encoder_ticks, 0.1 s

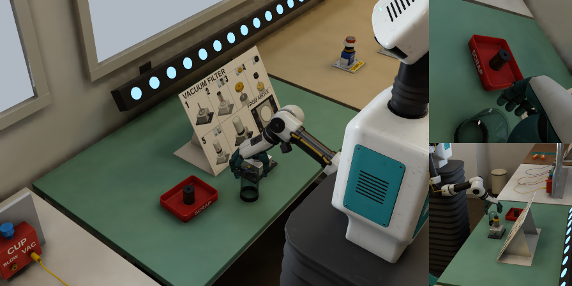R joints 6 7 104 30 -80 -36, 448 -200 97, 0 0 -100, 77 64 0, 68, tips 15 5 125, 22 88 126, 4 88 125, -13 88 122, -28 91 109. Torso joints 453. Base. Camera -227 793 1161, 50 -60 -62, -77 -64 0
2113,2132,3230,2386,1142,1638,68,15,5,125,22,88,126,4,88,125,-13,88,122,-28,91,109,453,0,0,2048

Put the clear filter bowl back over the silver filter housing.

2106,2126,3190,2385,1183,1613,68,15,5,125,22,89,126,4,89,126,-13,89,122,-28,90,109,453,0,0,2048
